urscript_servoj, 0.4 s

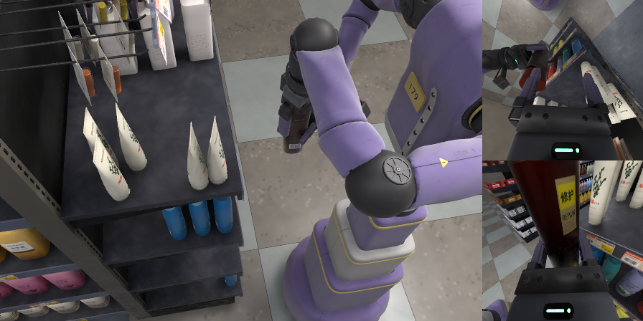R joints -5 61 -51 117 -131 -27 -16, 273 -89 1128, 69 73 0, 73 -69 0, 45. L joints 99 15 -83 103 -80 97 -148, 292 -23 1272, 0 -1 -100, 83 55 -1, 68. Torso joints 598. Camera 467 403 1863, -8 -51 -85, -99 17 0
servoj([-0.0915, 1.0673, -0.8818, 2.0438, -2.2848, -0.4727, -0.2718]) # right
rq_move(86) # right
servoj([1.7311, 0.2595, -1.4451, 1.7923, -1.3936, 1.6884, -2.5750]) # left
rq_move(1) # left
set_torso([0.598])

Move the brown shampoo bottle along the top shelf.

servoj([-0.3117, 1.1539, -0.6255, 2.0493, -1.9724, -0.5913, -0.4495]) # right
rq_move(157) # right
servoj([1.7299, 0.3842, -1.4472, 1.7921, -1.3982, 1.7111, -2.6994]) # left
